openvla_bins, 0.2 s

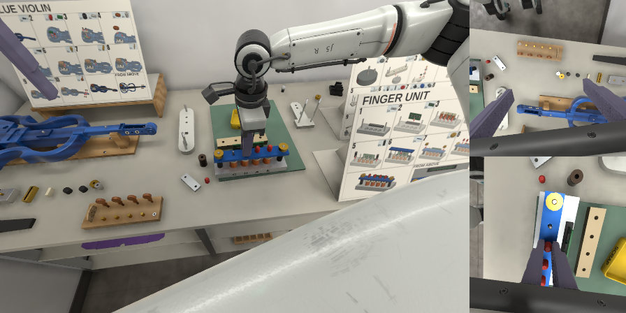R 32 -21 519, 0 60 80, -13 -79 60, 14. L -357 -84 266, 0 60 80, -93 30 -22, 128. Base. Head -22 53. Camera 508, 0 -60 -80

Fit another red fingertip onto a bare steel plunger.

128 128 127 128 128 128 17 128 128 128 128 128 128 255 128 128 128 128 128
